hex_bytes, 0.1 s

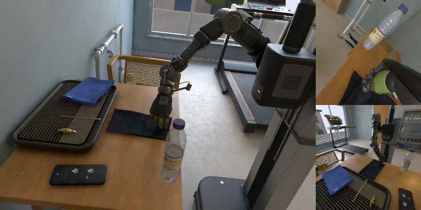R 77 572 776, 0 100 0, -21 0 -98, 0, tips 15 43 113, 25 53 110, 7 56 116, -12 46 57, -25 44 52. Camera 621, 5 52 85, 100 -9 0

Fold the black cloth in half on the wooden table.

800800800800800800FFF80080080080080080080080080080180F7F17FF80D7F9
